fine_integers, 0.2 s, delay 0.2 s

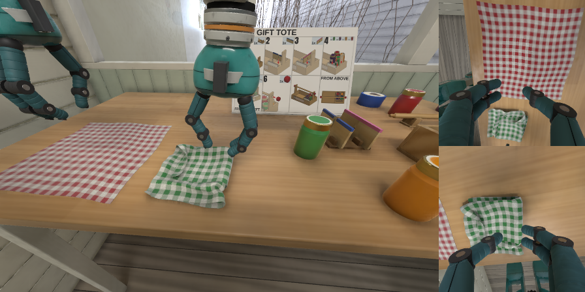R 416 25 72, 1 6 -100, -11 -99 -6, 30, tips 0 -24 145, 12 24 146, -12 23 146. L 422 296 131, 0 0 -100, 100 -1 0, 35, tips 0 26 145, 12 -26 147, -12 -25 146. Base. Head 5 35. Camera 196 8 219, 82 7 -57, 9 -100 0
41556,2503,7163,-30764,1749,-150,2994,0,-2367,14499,1152,2366,14611,-1151,2308,14633,42240,29603,13101,-22269,-22108,40,3478,0,2647,14545,1151,-2564,14666,-1151,-2518,14631,0,0,0,889,6123

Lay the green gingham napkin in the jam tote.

41548,1279,3815,-30685,1611,-127,2550,0,-2351,14537,1152,2132,14612,-1152,2176,14733,42238,29620,13099,-22265,-22105,35,3515,0,2707,14526,1151,-2497,14649,-1151,-2487,14670,-4,-2,0,891,6122
